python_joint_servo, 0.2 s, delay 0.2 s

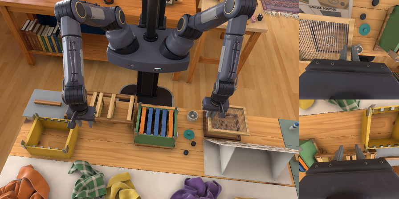R joints 4 50 4 73 -27 59 12, 570 -236 179, 0 0 -100, 0 -100 0, 36. L joints 12 34 -9 104 -23 39 -1, 431 337 145, 0 0 -100, 0 -100 0, 11. Torso joints 568. Camera 1058 41 1122, -57 -1 -82, -9 99 6
right.servo_j([0.078, 0.870, 0.068, 1.282, -0.468, 1.037, 0.215])
right.gripper.move(0.036)
left.servo_j([0.203, 0.595, -0.153, 1.809, -0.406, 0.676, -0.014])
left.gripper.move(0.011)
torso.move(0.568)

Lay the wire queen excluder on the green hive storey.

right.servo_j([0.215, 0.973, 0.061, 1.093, -0.457, 1.063, 0.040])
left.servo_j([-0.047, 0.605, -0.146, 1.826, -0.403, 0.738, 0.230])
left.gripper.move(0.000)
